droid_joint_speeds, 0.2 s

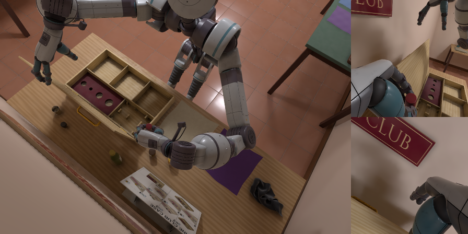R joints 117 41 -49 101 68 -111 47, 709 -203 1420, 0 0 -100, 100 0 0, 119, tips 21 -14 152, 30 130 154, 6 130 155. L joints 87 46 -32 95 114 -93 13, 650 190 1274, -49 -41 -77, -64 77 0, 18, tips 22 -41 152, 30 -80 154, 6 -77 153. Torso joints 480. Base. Camera 906 425 2197, -36 -18 -91, -59 80 8

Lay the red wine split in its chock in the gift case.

[0.00, 0.31, -0.11, 0.29, 0.40, 0.29, -0.14, 0.00, 0.000, 0.005, 0.000, 0.000, -0.005, 0.000, 0.000, -0.010, 0.000, -0.01, -0.03, -0.01, 0.10, 0.04, -0.02, 0.02, 0.98, 0.000, 0.000, 0.000, 0.000, 0.000, 0.000, 0.000, 0.000, 0.000, 0.008, 0.000, 0.000, 0.00]
